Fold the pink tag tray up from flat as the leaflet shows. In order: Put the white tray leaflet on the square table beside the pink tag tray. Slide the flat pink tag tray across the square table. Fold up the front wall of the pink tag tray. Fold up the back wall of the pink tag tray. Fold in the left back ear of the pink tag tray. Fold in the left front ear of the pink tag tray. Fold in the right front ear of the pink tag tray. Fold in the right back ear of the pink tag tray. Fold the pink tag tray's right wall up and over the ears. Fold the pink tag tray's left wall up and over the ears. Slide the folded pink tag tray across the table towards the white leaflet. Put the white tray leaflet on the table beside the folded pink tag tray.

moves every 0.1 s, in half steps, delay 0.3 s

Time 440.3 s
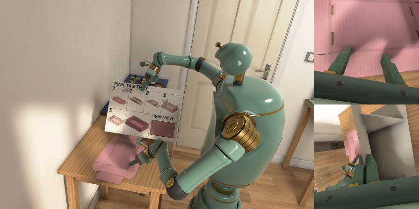C527 R491643574457581460514550585003e580611624 L493720507440573534549500587060e540674416

L580514463499498496500e543516465
L571514468e538512471
L564514471e536508476
L547514477e527506482
L526514489e512504493
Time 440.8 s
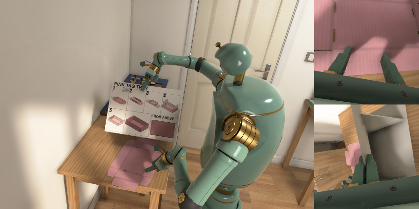C527 R491643574457581460514550585003e580611624 L513720498440573533548500588060e551678406

L511514494
hold
hold
R486496497498514501500 L505484496
R469496496498530501500 L503458497496504495496
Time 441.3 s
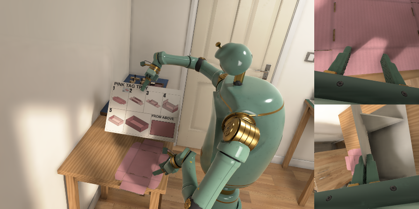C527 R491643574457581460514550585003e580611624 L520720495440573533548500588060e554679404

R462494495500536500500 L489456498494516496500
R464496496499536498500 L480480497492528496497e451462477
R464498496497536499500 L475494496490534495500
R465498498497536499500 L475494496490536495496
R465498498500534500500 L477494496492536495500
